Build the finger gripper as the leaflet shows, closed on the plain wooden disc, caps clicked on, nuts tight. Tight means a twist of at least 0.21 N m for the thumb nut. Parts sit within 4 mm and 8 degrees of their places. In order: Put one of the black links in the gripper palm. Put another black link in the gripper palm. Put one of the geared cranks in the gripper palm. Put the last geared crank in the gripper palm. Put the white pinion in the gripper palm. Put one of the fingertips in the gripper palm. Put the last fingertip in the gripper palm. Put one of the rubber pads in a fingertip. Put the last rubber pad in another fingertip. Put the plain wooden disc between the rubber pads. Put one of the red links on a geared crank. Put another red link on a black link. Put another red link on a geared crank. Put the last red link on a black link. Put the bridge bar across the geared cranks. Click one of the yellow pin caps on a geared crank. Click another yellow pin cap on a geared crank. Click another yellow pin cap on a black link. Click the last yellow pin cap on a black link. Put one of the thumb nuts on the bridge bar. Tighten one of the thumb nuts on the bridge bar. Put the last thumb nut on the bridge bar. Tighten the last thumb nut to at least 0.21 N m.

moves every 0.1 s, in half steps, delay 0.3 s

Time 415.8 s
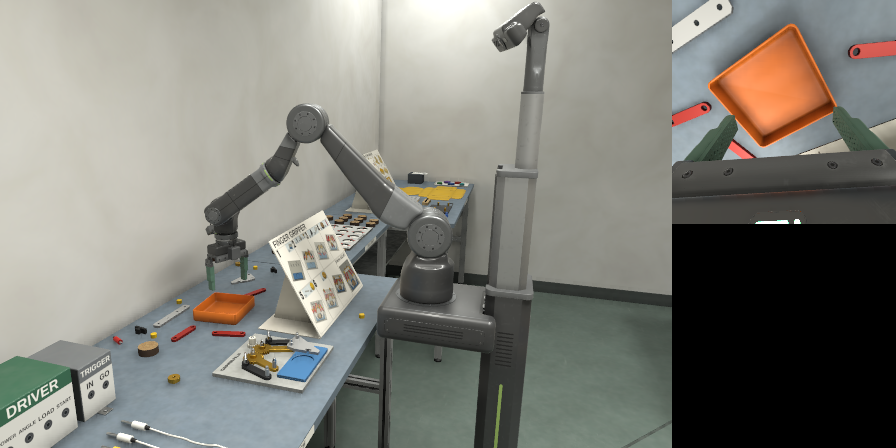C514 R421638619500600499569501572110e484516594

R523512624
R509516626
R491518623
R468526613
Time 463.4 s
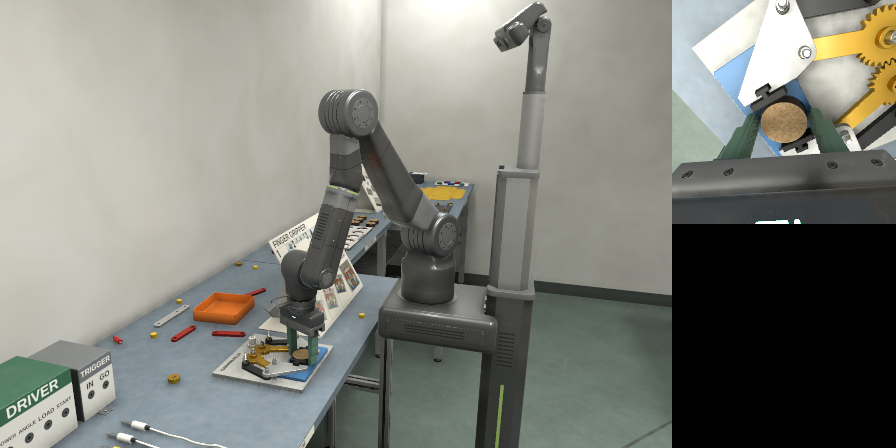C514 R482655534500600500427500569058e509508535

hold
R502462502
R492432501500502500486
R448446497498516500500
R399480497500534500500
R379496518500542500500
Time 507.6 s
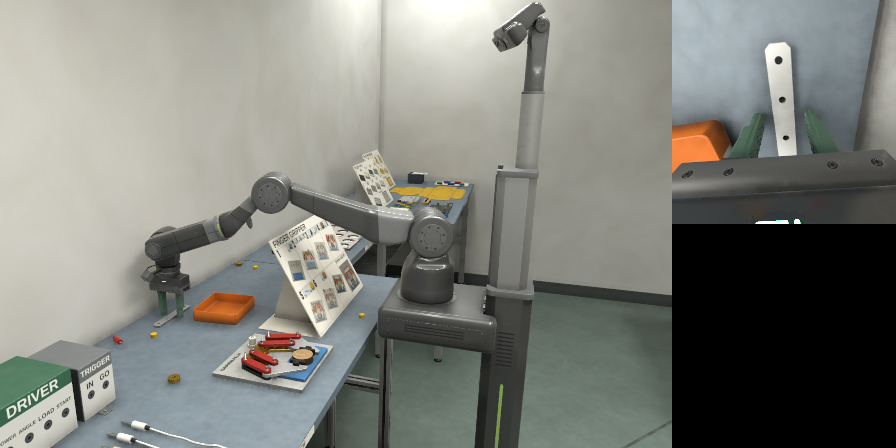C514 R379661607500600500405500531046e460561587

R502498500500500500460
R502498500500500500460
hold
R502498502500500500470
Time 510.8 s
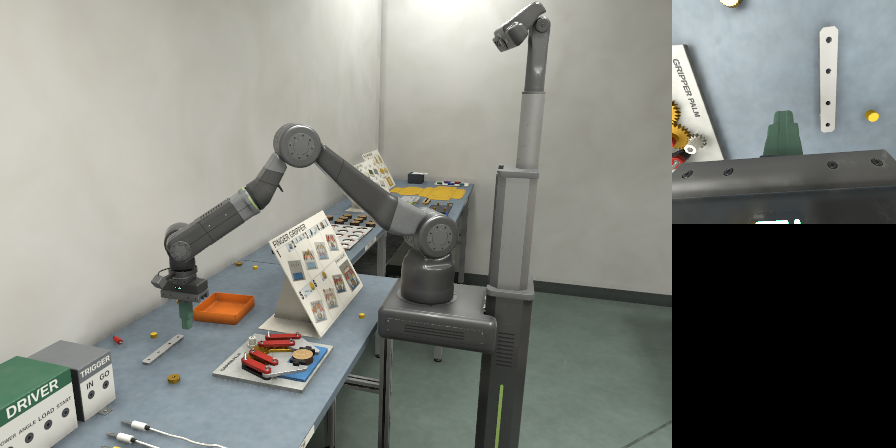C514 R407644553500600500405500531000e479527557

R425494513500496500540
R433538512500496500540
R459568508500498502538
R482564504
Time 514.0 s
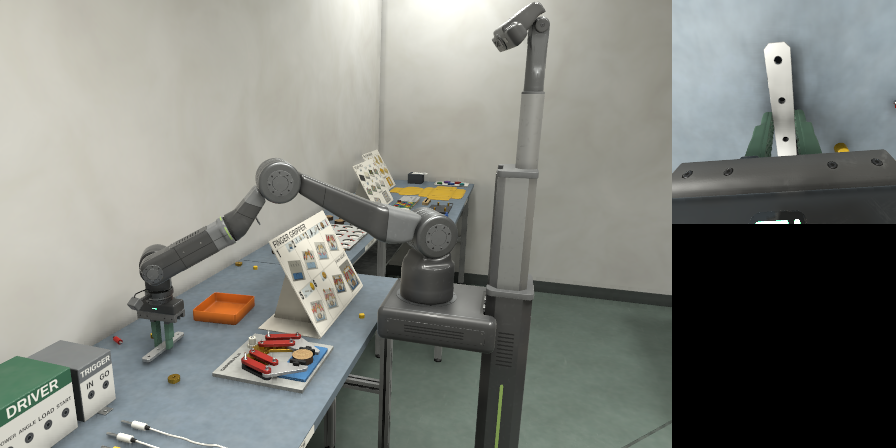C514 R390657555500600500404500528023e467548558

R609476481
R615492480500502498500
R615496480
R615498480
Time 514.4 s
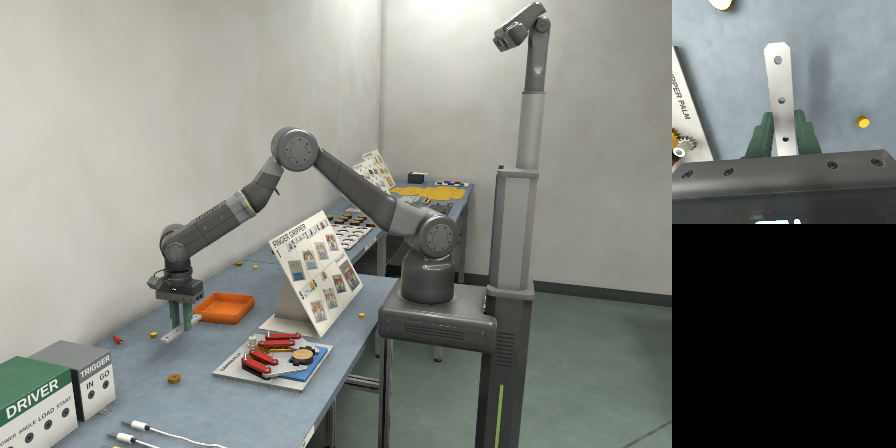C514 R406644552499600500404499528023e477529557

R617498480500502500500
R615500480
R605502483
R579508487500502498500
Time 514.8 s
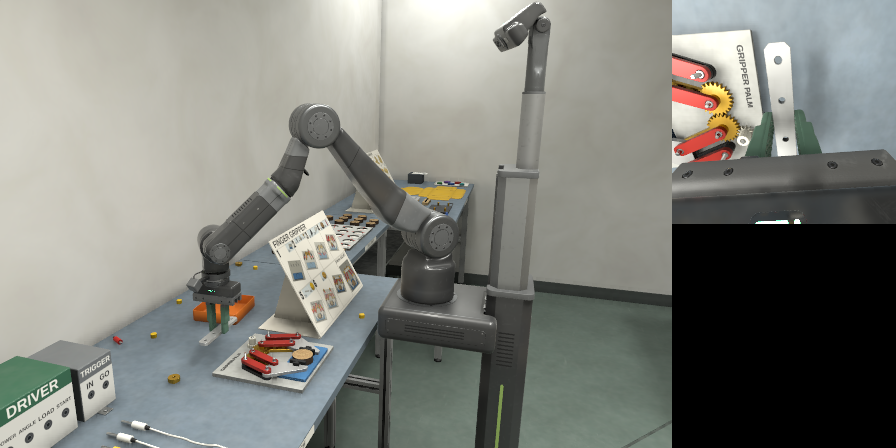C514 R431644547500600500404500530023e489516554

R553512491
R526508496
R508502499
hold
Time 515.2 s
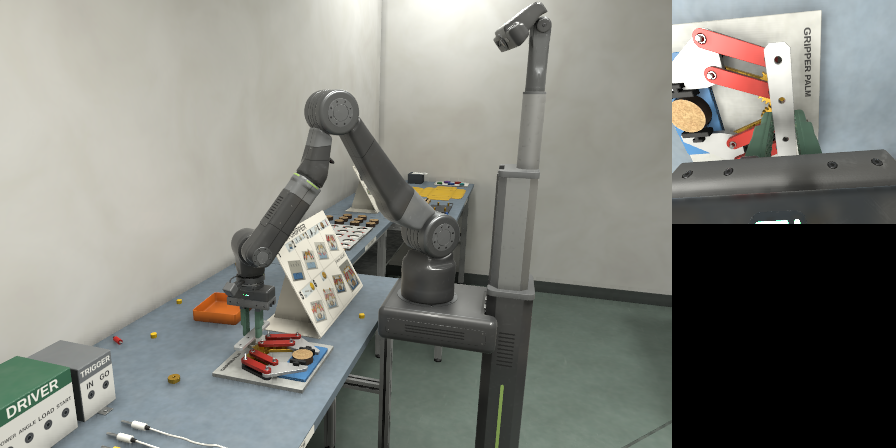C514 R451645544500600500405500531023e499508550

hold
R500502502
R500506502
R500512502
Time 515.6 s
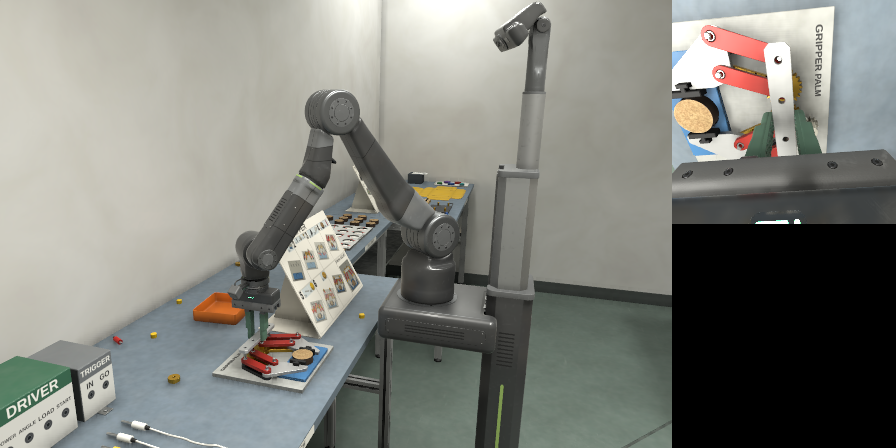C514 R453646543500600500405500531023e500508549

R502516502
R502518502
R502516502500500500510
R502510502500500500507
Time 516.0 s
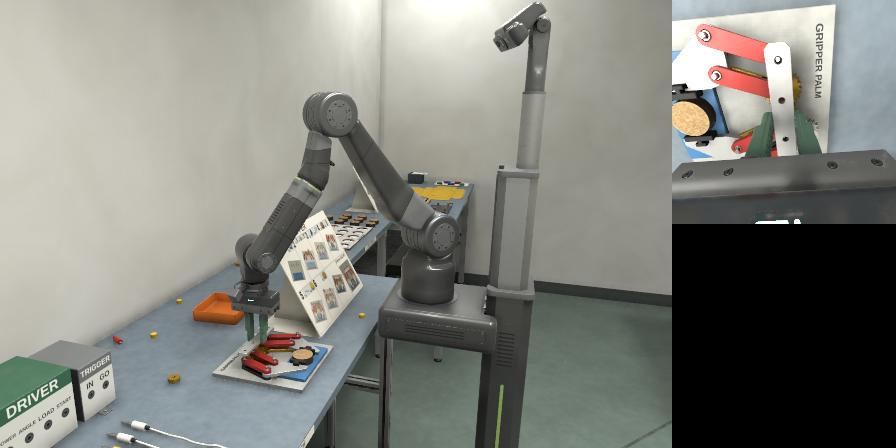C514 R453649543500600500405500531023e499509548

hold
hold
hold
R502498500
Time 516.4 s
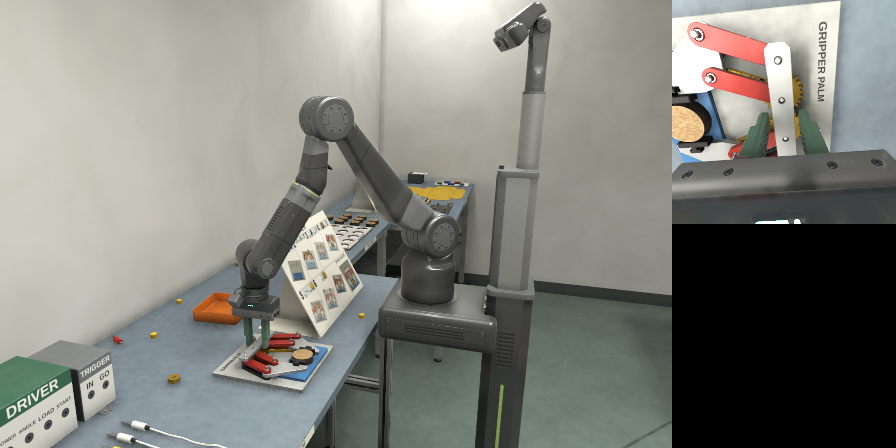C514 R453652543500600500405500531033e496511547

hold
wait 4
R502466502
R494436505500500502509
R460446520
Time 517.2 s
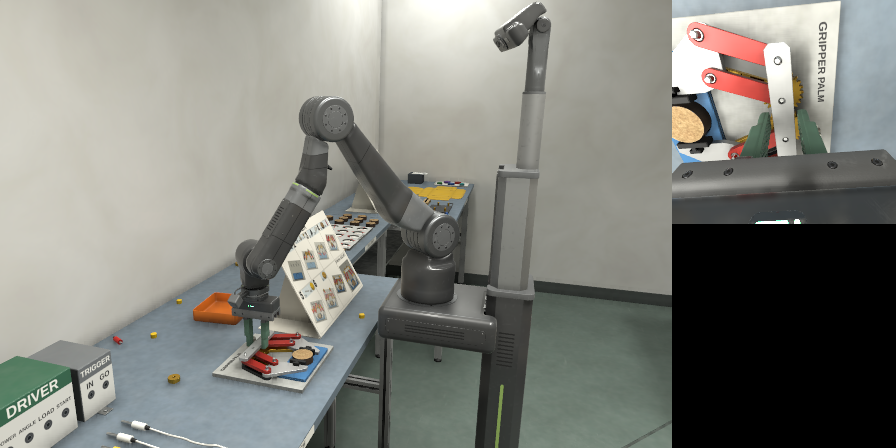C514 R453652543500600500405500531030e496512547

R417476535500502500500
R391494544
R386498546
R386498548500502500500
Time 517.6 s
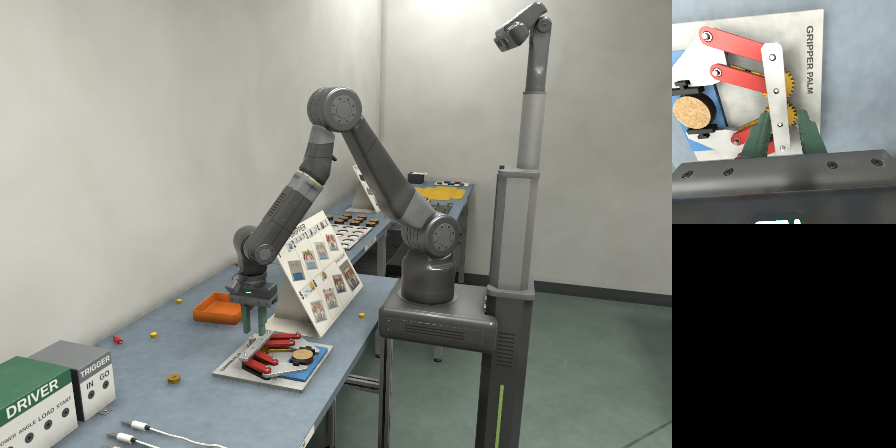C514 R451643544499600500405499531030e500507551

R388498548
R388498548500502502500
R386498548500502502500
R386498548500504502500
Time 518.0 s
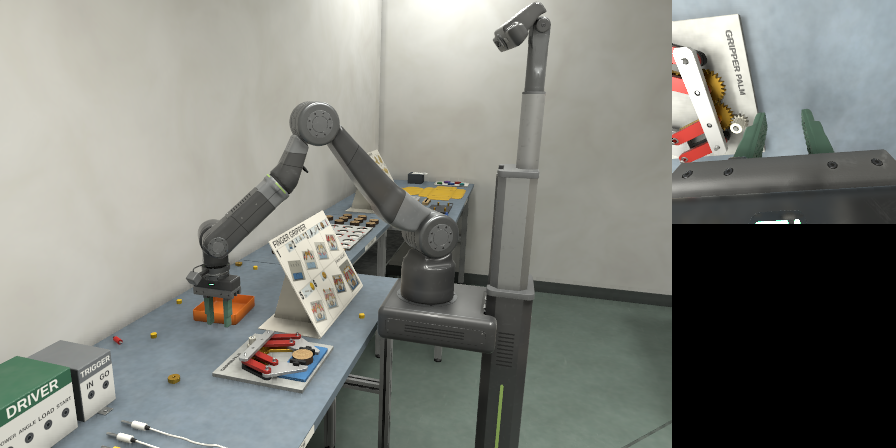C514 R424642555500600500405500532039e488516558

R388502546
R391516544
R403532540500502500500
R436542528
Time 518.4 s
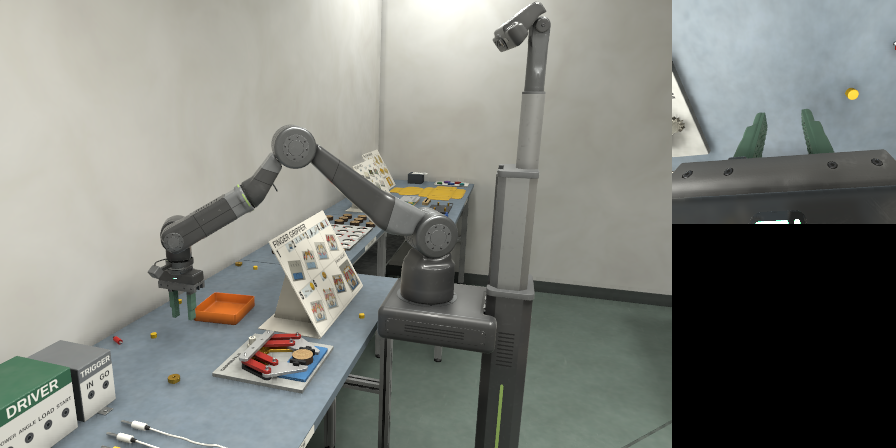C514 R401642564500600500406500534039e475531564

R469544513
R492524503
R500506502
hold
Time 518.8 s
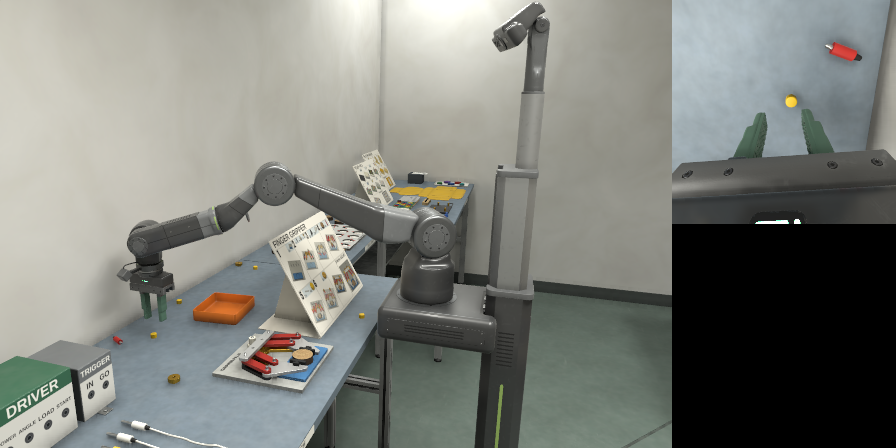C514 R378648573501600500407501535039e463554568

hold
R502518500
R502536500
R502540502
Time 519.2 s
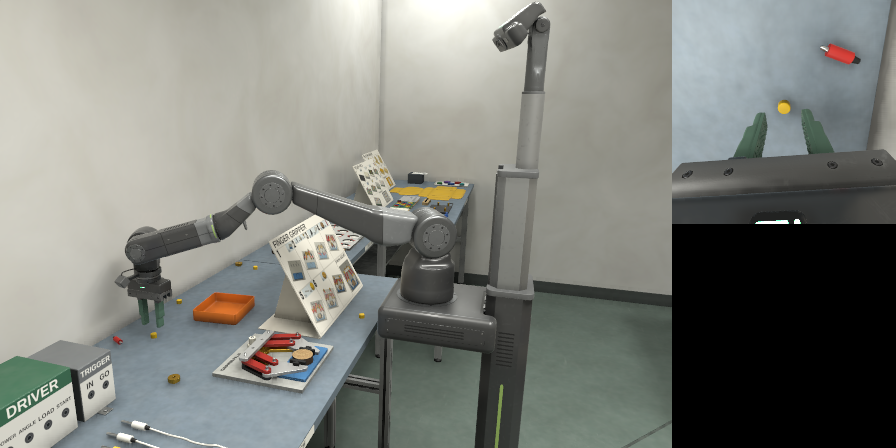C514 R376652574501600500406500535039e462558569

R502528502
R502512502
R502502500
hold
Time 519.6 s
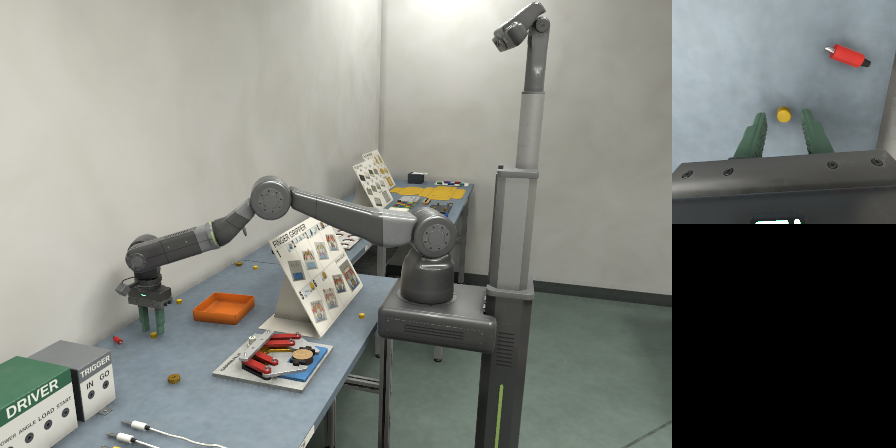C514 R376657574501600500407501535039e461562568

R502498502500500502461
R502498502
hold
hold
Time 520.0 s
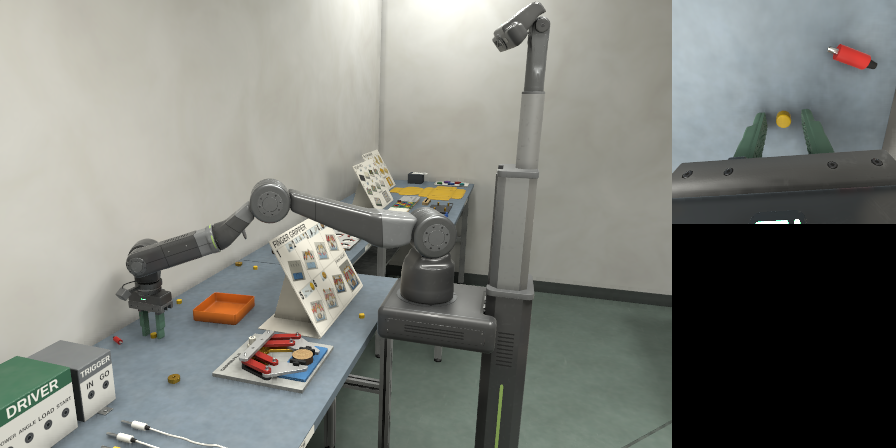C514 R376660574500600500407500535039e461563568

hold
hold
hold
hold
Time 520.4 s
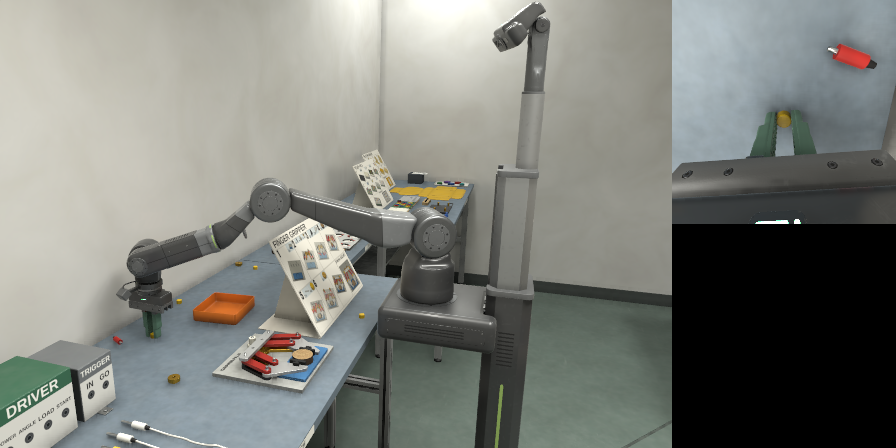C514 R376660574500600500407500535016e461563568

R504466498
R503432488
R502418456500502500500
R505430421
R507456395500502498500
R510482385
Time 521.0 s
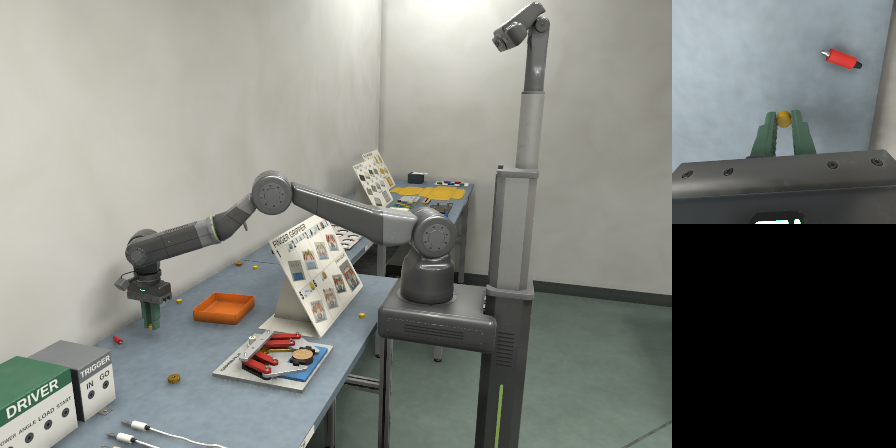C514 R376651571499600500407499536016e462558568

R514496380498502500500
R520496380498504502500
R526496379
R532498381500502500500
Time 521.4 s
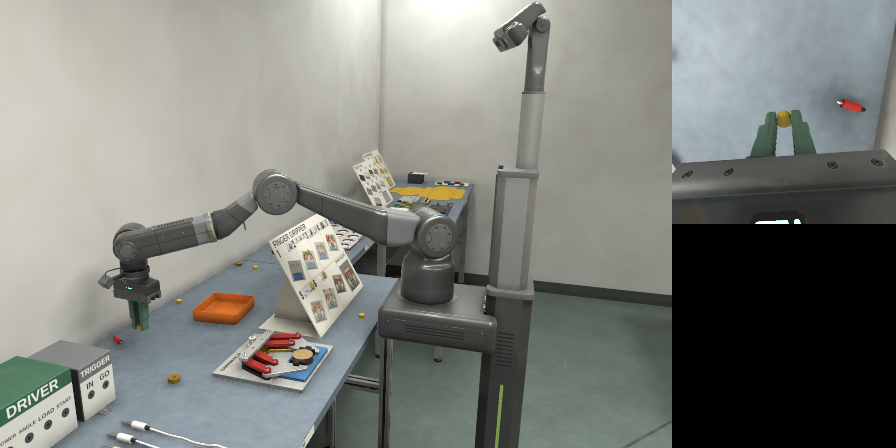C514 R377644551500600500407500537016e465555557

R542498388
R559498397500504500500
R584496423
R604496453498502500500
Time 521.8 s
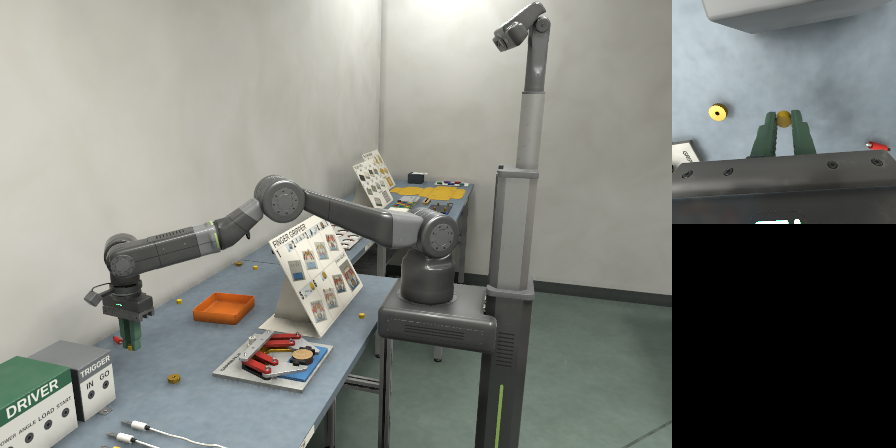C514 R383643521500600500408500539016e469557542

R614496494498502500500
R617498530500504498500
R613498554
R606498567500502498500
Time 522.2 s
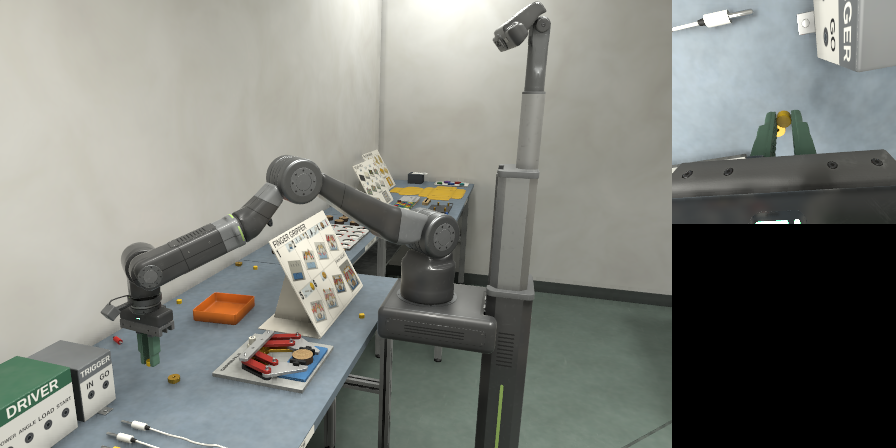C514 R402643506499600500409499541016e479544533

R603498573500502500500
R601498578502504500500
R599498580
R597500578500502498500
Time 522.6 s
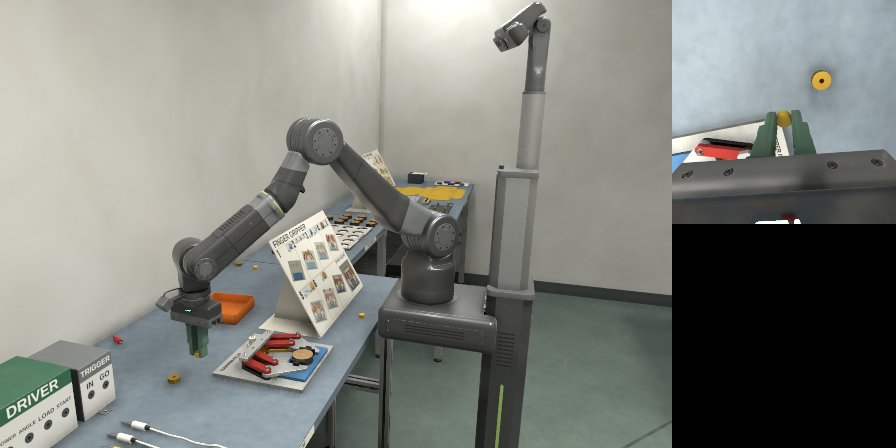C514 R426643518500600499410500543016e490523538

R599500576500502498500
R601498574
R604502567500504500500
R601508557
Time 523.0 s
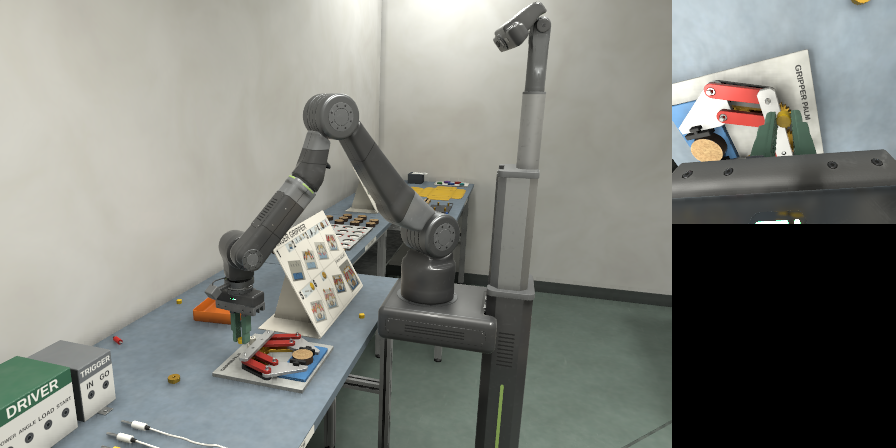C514 R448644535500600499411500545016e499510545

R578518537502502500500
R550524518
R525516508
R508504503
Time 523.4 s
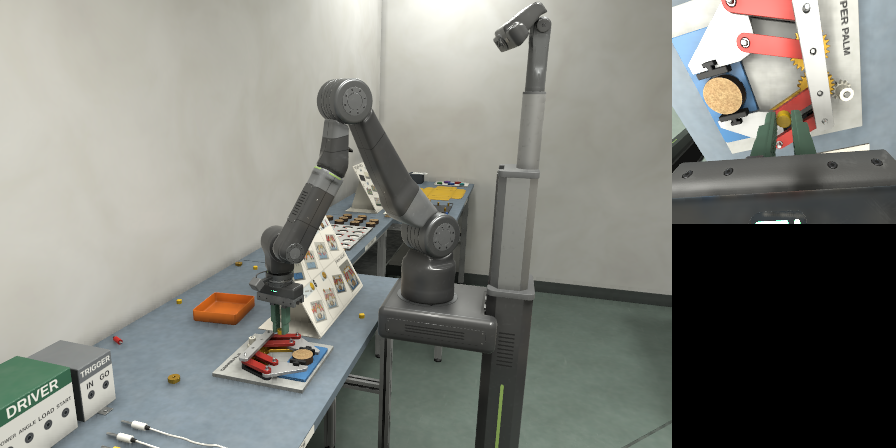C514 R469645549499600499412500547016e507502551

hold
hold
R500502502
R500506502
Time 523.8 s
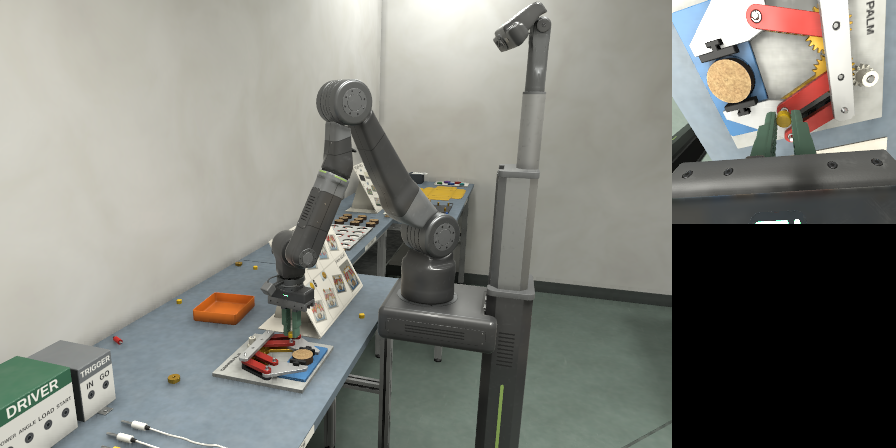C514 R474648550500600500412500547016e506503550

R500512502
R500518500
R502522502
R502520502
R502518502
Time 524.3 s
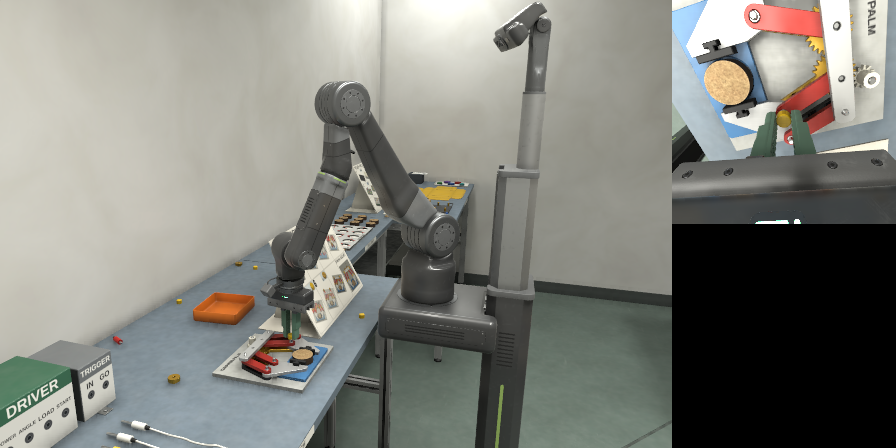C514 R473649550500600500412500547016e505504549

hold
R502504502
R502494502
R502490502
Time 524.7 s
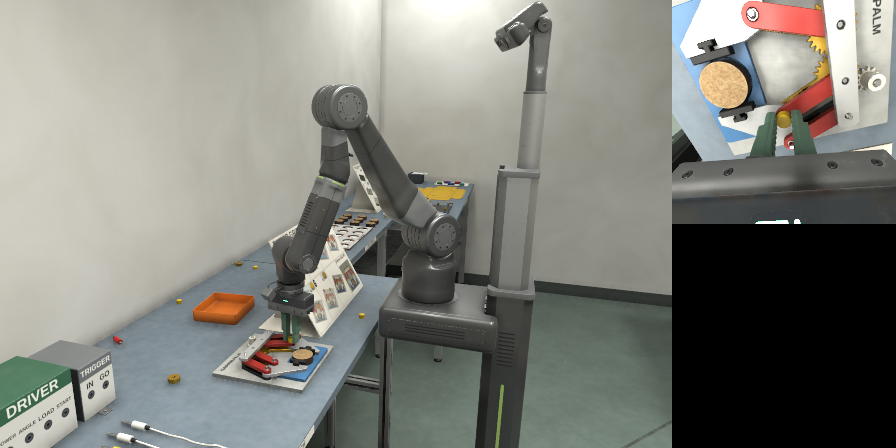C514 R473652550499600500412499547016e503505548

hold
hold
hold
R500498502
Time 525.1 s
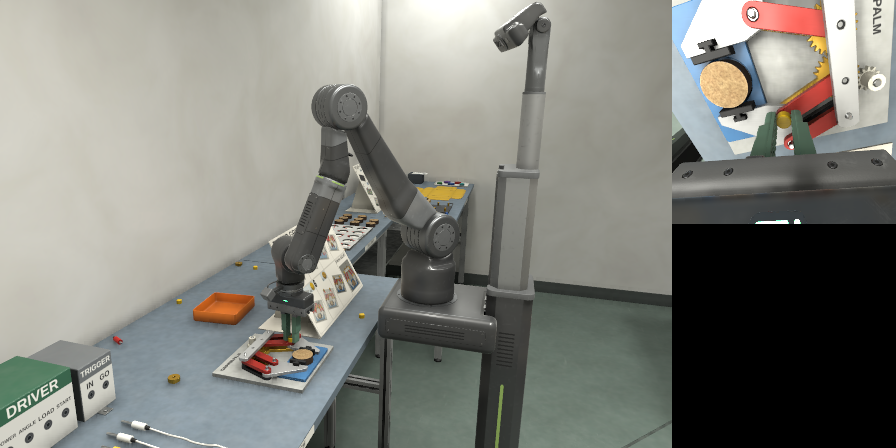C514 R473651550500600500412500547016e504505548

R500500502500500500510
R502498500500500500507
R502498500
hold
R502492502
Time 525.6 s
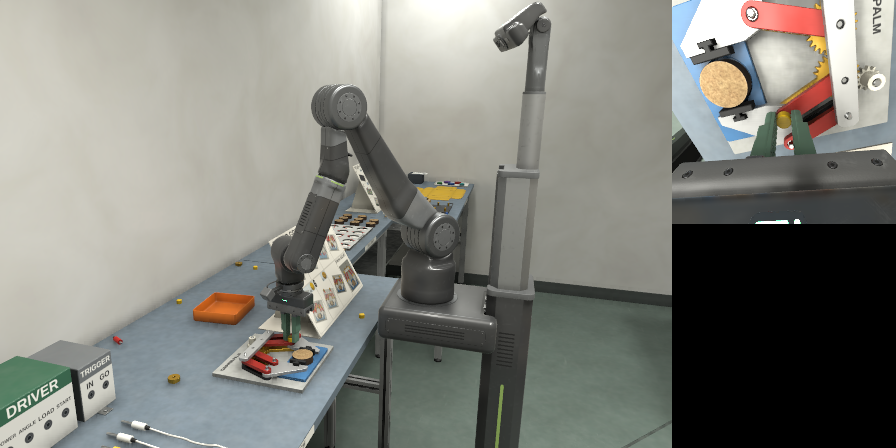C514 R473651550500600500412500547016e504505548

R502464502
R498432500498502502516
R475416494498508502500
R446416485498516500500
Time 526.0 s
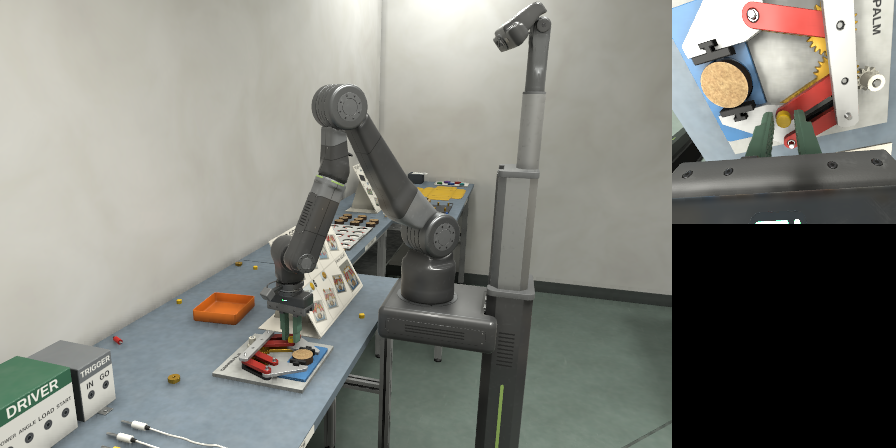C514 R473651550500600500412500547023e504505548

R412444478496526500500
R386476478496532502500
R374496485496534504500
R373500495496536504500
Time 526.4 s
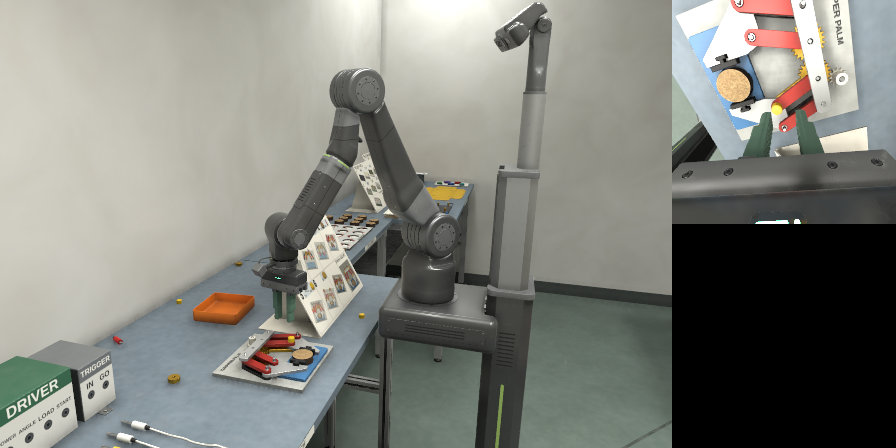C514 R467634548499600499415500553037e514496555

R377500517494536505500
R381502536495536506500
R391502560497536506500
R402502579499536506500
